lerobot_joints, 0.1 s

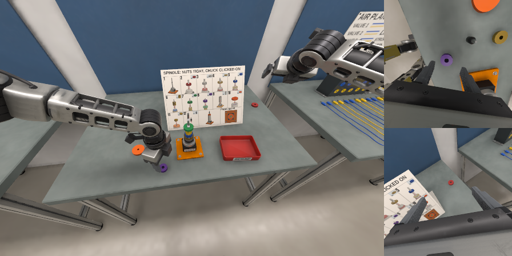R joints 87 58 -80 96 47 -70 -120, 616 -349 286, 73 -22 -64, -30 -96 0, 110. L joints 93 32 -119 111 82 -64 152, 377 116 56, 0 0 -100, 95 -31 0, 62. Torso joints 485. Base. Head 0 46. Camera 121 0 509, 70 0 -72, 0 -100 0
{"right_j1.pos": 86.8, "right_j2.pos": 57.6, "right_j3.pos": -79.8, "right_j4.pos": 95.9, "right_j5.pos": 46.9, "right_j6.pos": -69.6, "right_j7.pos": -119.5, "right_grip.pos": 100, "left_j1.pos": 93.2, "left_j2.pos": 32.2, "left_j3.pos": -118.7, "left_j4.pos": 110.8, "left_j5.pos": 82.5, "left_j6.pos": -63.9, "left_j7.pos": 151.8, "left_grip.pos": 56, "t1.pos": 485.2, "forward.pos": 0.0, "left.pos": 0.0, "turn_left.pos": 0.0, "pan.pos": 0.0, "tilt.pos": 46.0}

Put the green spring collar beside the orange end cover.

{"right_j1.pos": 86.8, "right_j2.pos": 57.6, "right_j3.pos": -79.7, "right_j4.pos": 95.8, "right_j5.pos": 47.0, "right_j6.pos": -69.6, "right_j7.pos": -119.6, "right_grip.pos": 100, "left_j1.pos": 98.5, "left_j2.pos": 31.2, "left_j3.pos": -114.4, "left_j4.pos": 110.2, "left_j5.pos": 90.1, "left_j6.pos": -68.8, "left_j7.pos": 150.0, "left_grip.pos": 56, "t1.pos": 484.4, "forward.pos": -0.1, "left.pos": 0.0, "turn_left.pos": 0.0, "pan.pos": -0.1, "tilt.pos": 45.9}
